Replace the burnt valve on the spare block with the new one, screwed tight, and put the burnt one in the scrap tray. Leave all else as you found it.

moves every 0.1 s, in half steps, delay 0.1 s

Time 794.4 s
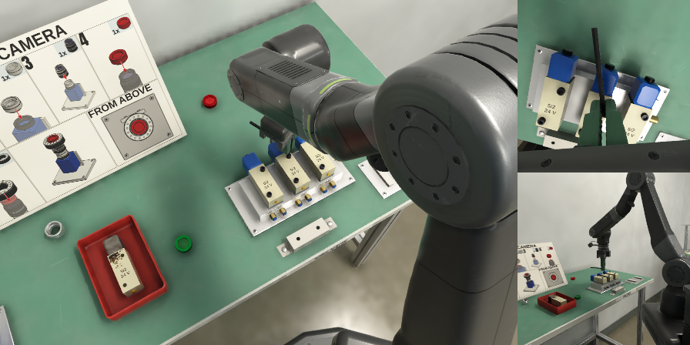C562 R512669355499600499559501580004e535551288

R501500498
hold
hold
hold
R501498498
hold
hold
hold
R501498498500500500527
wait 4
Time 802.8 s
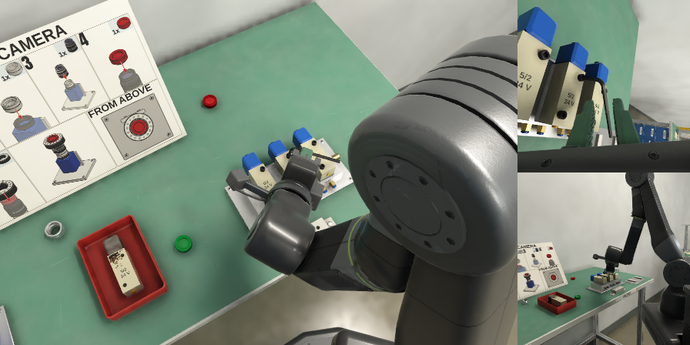C562 R520666348524550583528415544020e530550282

hold
hold
R502502508499500497494
R506506519500498496500
R508510523
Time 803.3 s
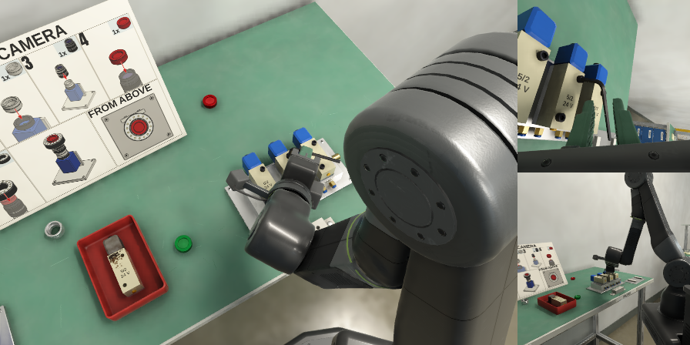C562 R520666350524550583526414544020e530551283

R507510520499500497500
R505506512
hold
hold
R501498498500500500486
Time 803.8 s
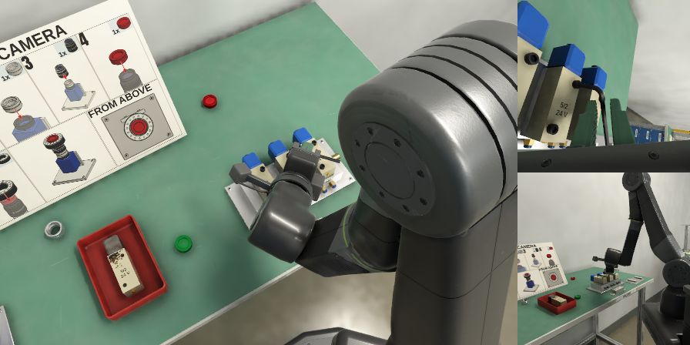C562 R522668353525550583525414544014e529553287

hold
hold
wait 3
R501490498
R501482498
R503478499496506503500
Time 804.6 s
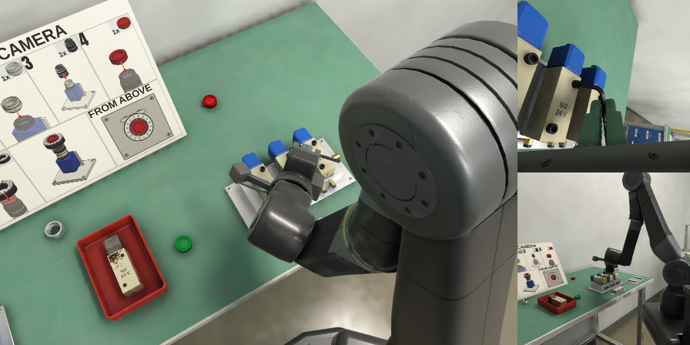C562 R521667353525550583524414544004e530552286

R504476500490514501500
R504474497487516502500
R505474496487516502500
R516478500486520504500
R524486502485524507500
